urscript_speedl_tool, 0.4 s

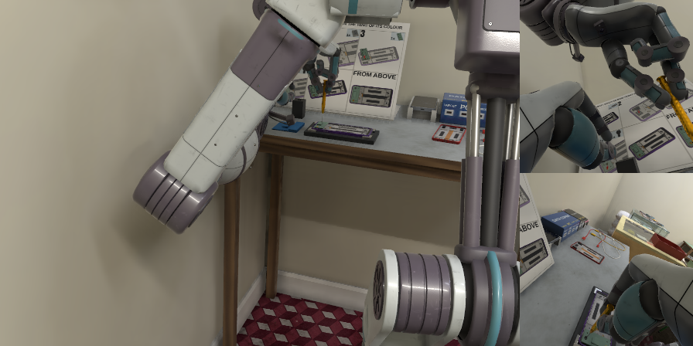R 182 315 1438, 15 99 6, 92 -12 -36, 0, tips 22 46 153, 25 67 155, 9 56 78. L 97 348 1527, 44 36 82, 4 91 -42, 0, tips 22 -45 154, 25 -71 155, 9 -55 93. Base. Camera 1254, 1 37 93, 100 -3 0

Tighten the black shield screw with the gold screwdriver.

speedl(in_tool([0.002, -0.004, -0.001, 0.00, 0.00, 0.00]), a=5) # right
rq_move(254) # right
set_thumb([0.000, 0.000, 0.000]) # right
set_index([0.000, 0.000, 0.000]) # right
set_middle([0.000, 0.000, 0.000]) # right
speedl(in_tool([0.000, 0.000, 0.000, 0.00, 0.00, 0.00]), a=5) # left
rq_move(254) # left
set_thumb([0.000, 0.000, 0.000]) # left
set_index([0.000, 0.000, 0.000]) # left
set_middle([0.000, 0.000, 0.000]) # left
set_base([0.000, 0.000, 0.000])
